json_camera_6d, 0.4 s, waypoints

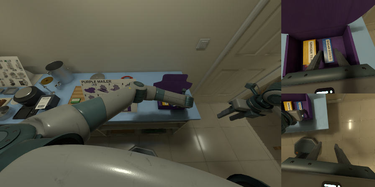R 499 139 549, 2 53 85, 98 18 -13, 56. L 298 81 857, 0 11 99, 100 1 0, 55. Base. Head 12 54. Camera 767, 0 -59 -81
{"right": {"position": [0.499, 0.139, 0.549], "rotation": [0.218, -0.829, 0.516, 0.976, 0.176, -0.129], "gripper": 0.056}, "left": {"position": [0.298, 0.081, 0.857], "rotation": [0.009, -0.994, 0.107, 1.000, 0.008, -0.005], "gripper": 0.055}, "base": [0.000, 0.000, 0.000], "head": [0.209, 0.941]}

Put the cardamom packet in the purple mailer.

{"right": {"position": [0.499, 0.139, 0.549], "rotation": [0.218, -0.829, 0.516, 0.976, 0.175, -0.130], "gripper": 0.056}, "left": {"position": [0.262, 0.039, 0.772], "rotation": [0.008, -0.991, 0.133, 1.000, 0.007, -0.007], "gripper": 0.055}, "base": [0.000, 0.000, 0.000], "head": [0.206, 0.940]}
